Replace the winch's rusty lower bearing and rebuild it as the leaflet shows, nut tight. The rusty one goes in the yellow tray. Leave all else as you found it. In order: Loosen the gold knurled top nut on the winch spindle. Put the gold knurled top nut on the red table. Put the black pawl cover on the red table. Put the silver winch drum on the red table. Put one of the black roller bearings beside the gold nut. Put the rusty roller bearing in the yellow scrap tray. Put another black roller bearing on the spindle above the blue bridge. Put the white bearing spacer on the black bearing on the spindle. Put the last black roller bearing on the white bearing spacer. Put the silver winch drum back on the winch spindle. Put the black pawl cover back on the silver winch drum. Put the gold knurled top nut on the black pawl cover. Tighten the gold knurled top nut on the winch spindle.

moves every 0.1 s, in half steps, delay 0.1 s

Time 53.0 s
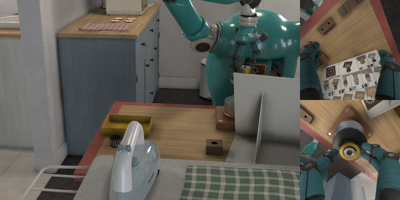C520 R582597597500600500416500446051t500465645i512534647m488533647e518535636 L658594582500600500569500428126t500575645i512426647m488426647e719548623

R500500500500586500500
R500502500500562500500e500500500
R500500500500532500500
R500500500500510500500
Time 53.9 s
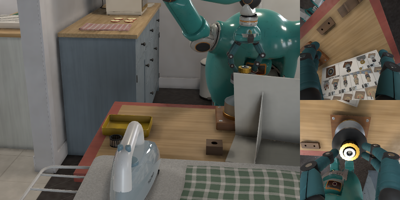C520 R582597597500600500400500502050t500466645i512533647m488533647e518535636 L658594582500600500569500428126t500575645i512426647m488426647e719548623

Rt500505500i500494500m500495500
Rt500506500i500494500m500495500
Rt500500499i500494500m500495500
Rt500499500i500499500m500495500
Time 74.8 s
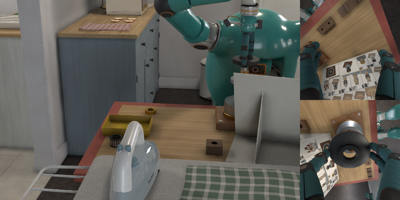C520 R582589597500600500532500595084t500448645i512548646m488549646e515547627 L658594582500600500569500428126t500575645i512426647m488426647e719548623

hold
hold
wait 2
R484500506
R463500511
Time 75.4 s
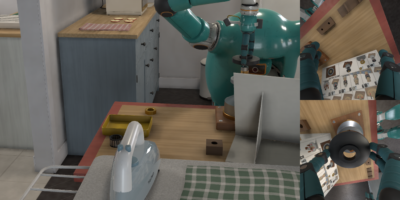C520 R582588597500600500532500595084t500448645i512548646m488549646e515547627 L658594582500600500569500428126t500575645i512426647m488426647e719548623

R441500514
R426500518
R422504520
R422512523
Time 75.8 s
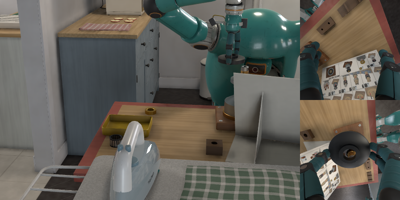C520 R568589601500600500532500595084t500448645i512548646m488549646e506549633 L658594582500600500569500428126t500575645i512426647m488426647e719548623

R430528529
R438542535
R440550536
R441550534
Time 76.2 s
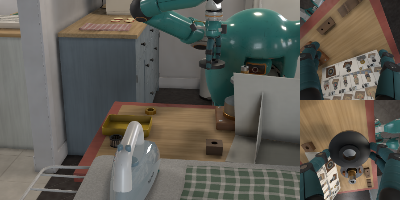C520 R553596607500600500532500595084t500448645i512548646m488549646e493555645 L658594582500600500569500428126t500575645i512426647m488426647e719548623

R441548534
R441548534
R440550536
R443550535
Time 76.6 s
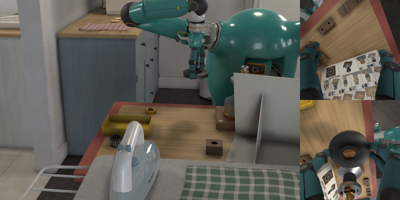C520 R540607615500600500532500595084t500448645i512548646m488549646e483562658 L658594582500600500569500428126t500575645i512426647m488426647e719548623

R453558528
R464568519
R475576514e491510540
R481580513
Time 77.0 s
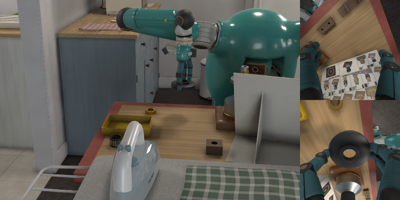C520 R530621620500600500532500595084t500448645i512548646m488549646e478569672 L658594582500600500569500428126t500575645i512426647m488426647e719548623

R487582511
R495580507
R499566504
R502546501
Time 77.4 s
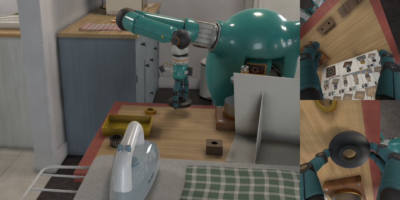C520 R528639622500600500532500595084t500448645i512548646m488549646e477570676 L658594582500600500569500428126t500575645i512426647m488426647e719548623

R500522500
hold
R500500500
hold
hold
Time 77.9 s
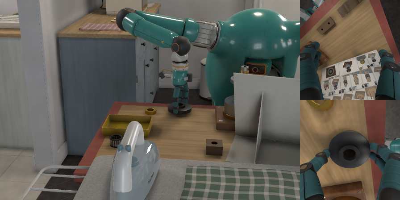C520 R528643622500600500532500595084t500448645i512548646m488549646e477570675 L658594582500600500569500428126t500575645i512426647m488426647e719548623

hold
R500500497
R500502497
R500504500
R500506500
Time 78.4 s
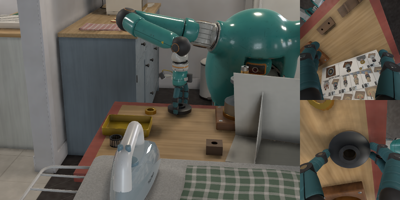C520 R528643622500600500532500595084t500448645i512548646m488549646e477570674 L658594582500600500569500428126t500575645i512426647m488426647e719548623

hold
R500504497
R500504497
R498504499
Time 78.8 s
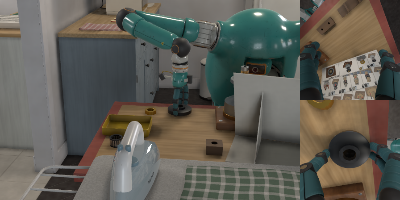C520 R528644622500600500532500595084t500448645i512548646m488549646e477570674 L658594582500600500569500428126t500575645i512426647m488426647e719548623

R499504502
R500506500
R500506500
R500500500
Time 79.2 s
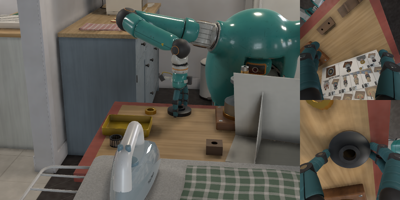C520 R528645622500600500532500595084t500448645i512548646m488549646e477570674 L658594582500600500569500428126t500575645i512426647m488426647e719548623

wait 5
Rt500515500i500488500m500488500
Rt500506500i500495500m500495500
Rt500499500i500501500m500501500
Rt500498500i500502500m500502500
Rt500498500i500503500m500503500
Rt500497500i500504500m500504500
Rt500491500i500512500m500510500
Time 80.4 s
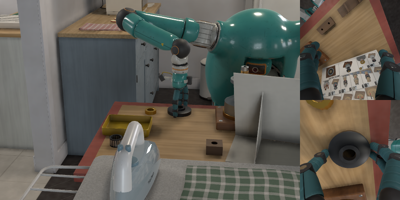C520 R528645622500600500532500595090t500445645i512551646m488552646e477570674 L658594582500600500569500428126t500575645i512426647m488426647e719548623

Rt500493500i500510500m500508500
Rt500496500
hold
hold
hold
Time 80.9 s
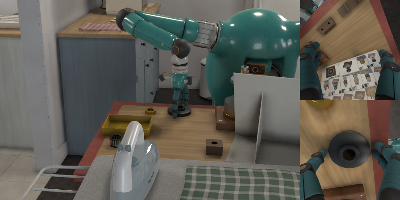C520 R528645622500600500532500595106t500438645i512561647m488560647e477570674 L658594582500600500569500428126t500575645i512426647m488426647e719548623

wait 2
R500496500 L500496500
R501486498e496502502 L500484500e502504494
R501468498497500500500e495496504 L499464502497500500500e500498490
R500452497e494486505 L499450502e499486492
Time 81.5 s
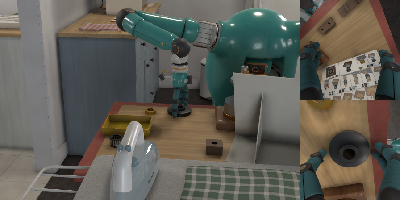C520 R528644622500600500532500595106t500438645i512561647m488560647e477570674 L658592582500600500569500428126t500575645i512426647m488426647e719548623

R500444500e495478504 L500442503e495476494
R500448500e498468503 L502446501e494470498
R500458500500500500500e500462503 L500458500e494470501
R500466500e500462500 L500466500e493474503
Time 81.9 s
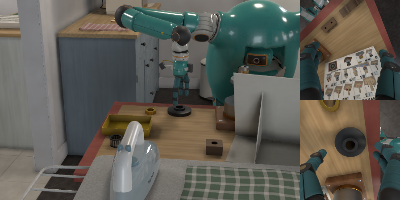C520 R528632621500600498532502595106t500438645i512561647m488560647e476565675 L658580583500600498569499428126t500575645i512426647m488426647e719544622

R500466500e501460498 L500468500e493474503
R499474502e504444498 L500478497e495476504
R499490502503500500500e505446493 L501494496503500500500e494490501
Re503476492 L500508497e499504494
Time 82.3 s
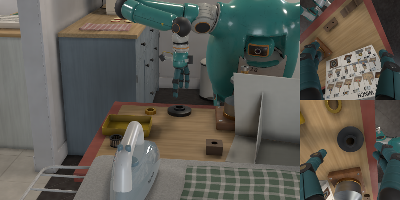C520 R528625621500600498532502595106t500438645i512561647m488560647e476556675 L658573583500600498570499428126t500575645i512426647m488426647e717538622

R500504500
hold
hold
hold
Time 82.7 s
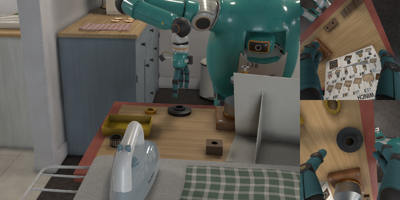C520 R528626622500600500532500595106t500438645i512561647m488560647e477553674 L658574582500600500569500428126t500575645i512426647m488426647e717539622

Re500506500
Re497520500
Re494534501
R500498500500500500500e493544500
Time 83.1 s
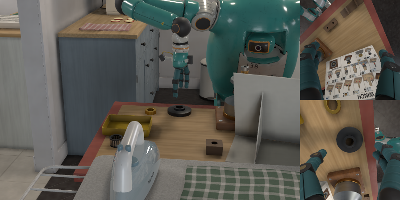C520 R528626622500600500532500595106t500438645i512561647m488560647e476554674 L658574582500600500570500428126t500575645i512426647m488426647e717539622

Re493552500
Re497554500
Re498556499
R503492500t500499500i500501500m500502500e502546494
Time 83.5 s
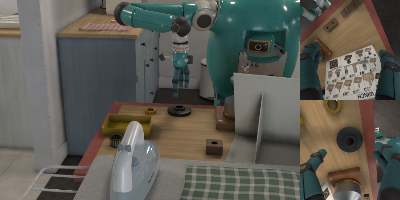C520 R528625622500600500532500595106t500438645i512561647m488560647e475565674 L658574582500600500569500428126t500575645i512426647m488426647e717538622

R509476494e503514485
R517456493e504476473 Le500506497
R527436490e506444467
R534424487e509430463
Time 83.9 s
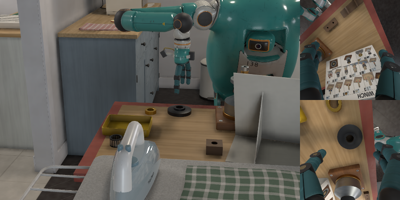C520 R530620621500600500532500595108t500437645i512562647m488562647e475569671 L658574582500600500569500428126t500575645i512426647m488426647e717538622

R529426486e514426470
R527440490e515450469
R528454488e509490463
R530464482e513514448
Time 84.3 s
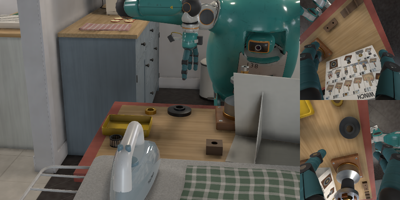C520 R537605619499600500532500595108t500436645i512562647m488562647e478555664 L658574582500600500570500428126t500575645i512426647m488426647e717539622

R533476482
R536476481
R546472474
R560470464e547524403
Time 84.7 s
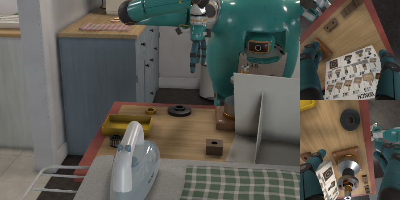C520 R544599615500600500532500595108t500436645i512562647m488562647e482560651 L658574582500600500569500428126t500575645i512426647m488426647e717539622

R571466459e560512398
R573460459
R574460462
R573464463e571482428
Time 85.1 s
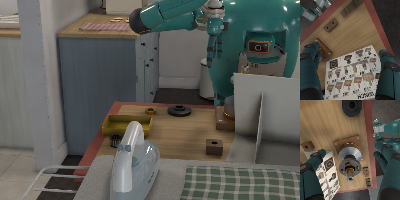C520 R558591607500600500532500595108t500436645i512562647m488562647e494564630 L658574582500600500569500428126t500575645i512426647m488426647e717539622

R576480466e568484438
R581502469e569498444
R571528479e556512459
R549548486e527508482
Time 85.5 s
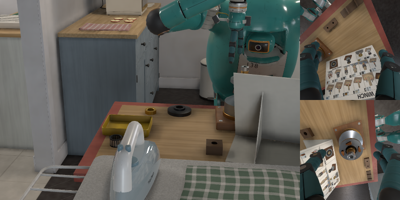C520 R575587599499600500532500595108t500436645i512562647m488562647e510562615 L658574582500600500569500428126t500575645i512426647m488426647e717539622

R525556493e500500500
R506552499e487496508
R498534499e486496510
R498514499e491496506
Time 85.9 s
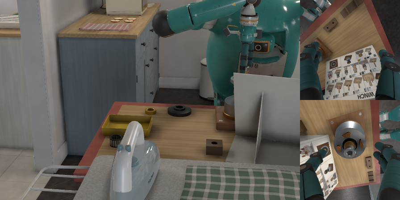C520 R582598597499600500532500595108t500436645i512562647m488562647e513563613 L658574582500600500569500428126t500575645i512426647m488426647e717539622

hold
hold
R500496500
hold
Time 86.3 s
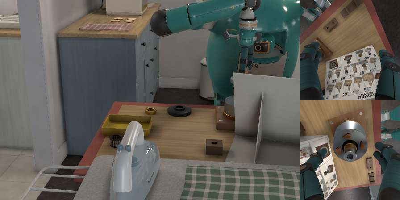C520 R582600597500600500532500595108t500436645i512562647m488562647e512562614 L658574582500600500569500428126t500575645i512426647m488426647e717539622

R500500500t500502500
R500506500t500506501i500496501m500496501
R500512500t500503500i500497500m500497500e498492503
R502518501t500505501i500495501m500496501e495490504
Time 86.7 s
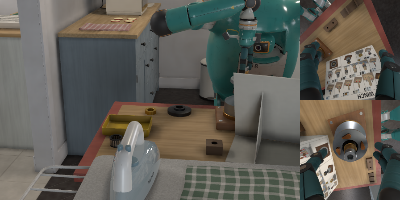C520 R582601597500600500532500595103t500440646i512560647m488560647e512562614 L658574582500600500570500428126t500575645i512426647m488426647e717539622

R502522501t500511501i500492501m500492501e495496504
R500524500t500501500i500498500m500498500e496506502
R498520499t500505500i500495500m500495500e496508502
R500520500t500493499i500504499m500504499e499508502
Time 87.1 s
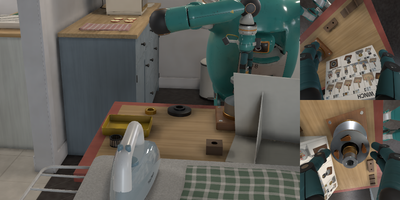C520 R582605597500600500532500595092t500446646i512555647m488555648e511561615 L658574582500600500569500428126t500575645i512426647m488426647e717539622

R500512500
hold
R500504500
hold
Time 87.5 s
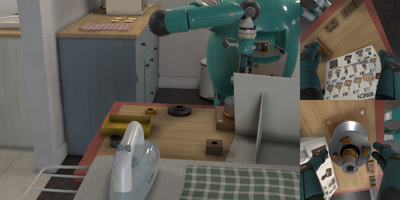C520 R582608597500600500532500595101t500440646i512558647m488558647e511563615 L658574582500600500569500428126t500575645i512426647m488426647e717539622

hold
Rt500507500i500495500m500495500
hold
Rt500505500i500495500m500495500
Ri500495500m500495500
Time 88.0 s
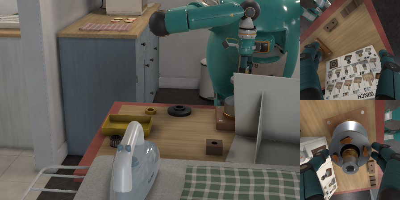C520 R582608597500600500532500595092t500446646i512554647m488554647e511563615 L658574582500600500569500428126t500575645i512426647m488426647e717539622

Ri500495500m500495500
Rt500502500i500495500m500495500
Rt500503500i500500501m500501500
Rt500506500i500495500m500495500
Rt500518500i500485500m500485500
Rt500529497i500475498m500475498
Rt500531496i500475498m500474498
Rt500532495i500473497m500473497
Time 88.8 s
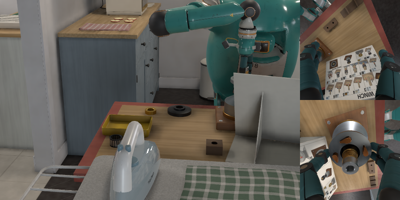C520 R582608597500600500532500595084t500449646i512549647m488550646e511563615 L658574582500600500569500428126t500575645i512426647m488426647e717539622

hold
Rm500473498
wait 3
R500498500
R500494500
R500492500
R500488500
R501484498
R501482498
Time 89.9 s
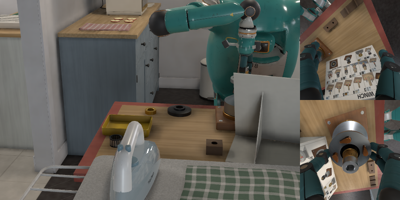C520 R582607597500600500532500595083t500449645i512549647m488550647e511562615 L658574582500600500569500428126t500575645i512426647m488426647e717539622

R502484501
R500478500
R500478500
R500482500
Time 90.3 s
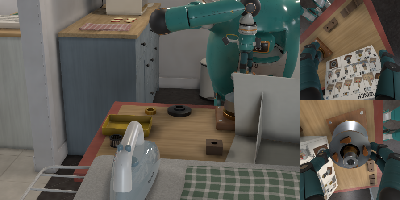C520 R582604597500600500532500595083t500449645i512549647m488550647e511561615 L658574582500600500569500428126t500575645i512426647m488426647e717539622

R500486503
R500486503
R502488501
R500490500
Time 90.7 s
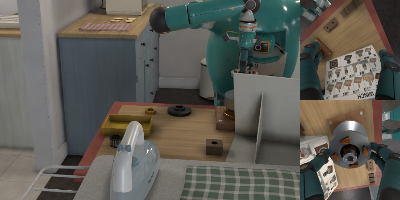C520 R582602597500600500532500595083t500449645i512549647m488550647e511560615 L658574582500600500569500428126t500575645i512426647m488426647e717539622

hold
hold
hold
hold
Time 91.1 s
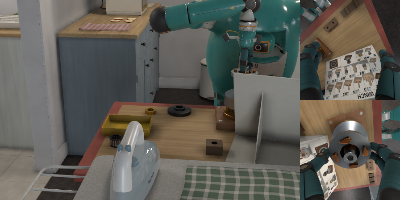C520 R582601597500600500532500595083t500449645i512549647m488550647e511560615 L658574582500600500569500428126t500575645i512426647m488426647e717539622

hold
R502488501
R502480501e499480502
R502472501e500466503
R502466501e500468503
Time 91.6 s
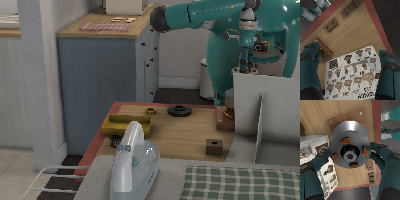C520 R582600597500600500532500595083t500449645i512549647m488550647e511558615 L658574582500600500569500428126t500575645i512426647m488426647e717539622

R502462501e502476501
R500464503e504480501
R499464502e504482501
R499462502e501470506
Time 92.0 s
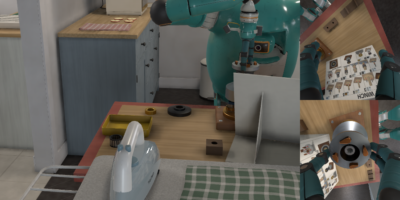C520 R582594598500600500532500595083t500449645i512549647m488550647e512553615 L658574582500600500570500428126t500575645i512426647m488426647e717539622

R500462500e503462507
R500460500e503464507
R500462500
R500464500
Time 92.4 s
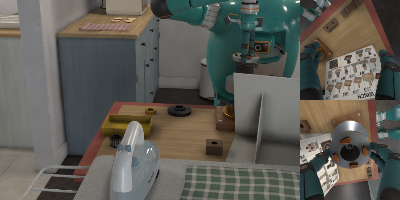C520 R582586598500600500532500595083t500449645i512549647m488550647e512546616 L658574582500600500569500428126t500575645i512426647m488426647e717539622

R502466501e504474505
R502464501e500466510
R500464500e501472508
R500464500e501480506
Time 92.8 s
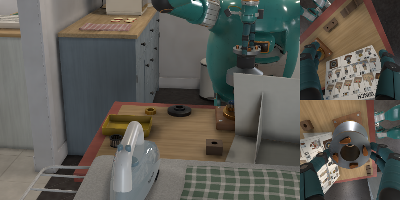C520 R582580597500600500532500595084t500449645i512549647m488550647e513541617 L658574582500600500569500428126t500575645i512426647m488426647e717539622

R500464500e505480503
R499464502e505474506
R500462500e503468510
R500462500e503474510
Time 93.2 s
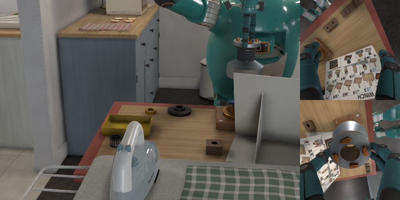C520 R582573597500600500532500595084t500449645i512549647m488550647e514537618 L658574582500600500569500428126t500575645i512426647m488426647e717539622

R500464500e505480506 Le500500500
R500464500e506474509
R500464500e505468513
R502460501e505468513
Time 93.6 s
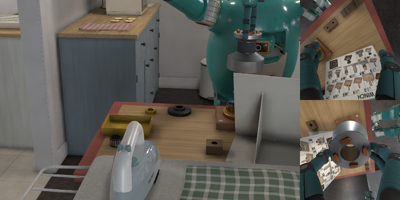C520 R582566597500600500532500595084t500449645i512549647m488550647e515531620 L658574582500600500569500428126t500575645i512426647m488426647e717539622

R500468503e504480508
R502476501e504486505
Re503492502
R502492501
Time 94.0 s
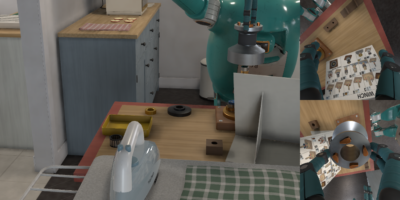C520 R582560597500600500532500595084t500449645i512549647m488550647e516526622 L658574582500600500569500428126t500575645i512426647m488426647e717538622

hold
hold
hold
hold
